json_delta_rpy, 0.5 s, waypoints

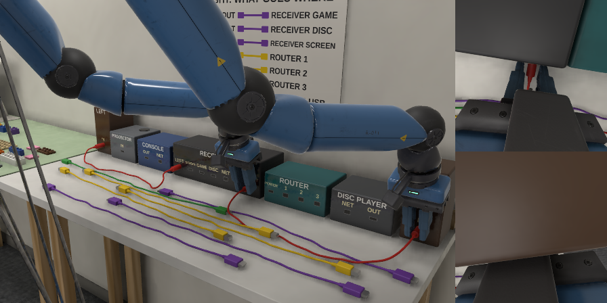R 568 -508 37, 31 0 -95, 0 -100 0, 17. L 551 -118 38, 33 0 -95, 0 -100 0, 23. Base. Camera -264 -700 426, 75 59 -29, 62 -79 0

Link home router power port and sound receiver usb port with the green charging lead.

{"right": {"position": {"x": -1.1, "y": -0.3, "z": 7.3}, "rotation": {"roll": 0.0, "pitch": -0.4, "yaw": -1.8}, "grip": 0.24}, "left": {"position": {"x": -3.9, "y": 0.7, "z": 12.4}, "rotation": {"roll": 0.0, "pitch": 0.1, "yaw": 2.2}}, "base": {"forward": -0.1, "left": 0.0, "turn_left": 0.0}}
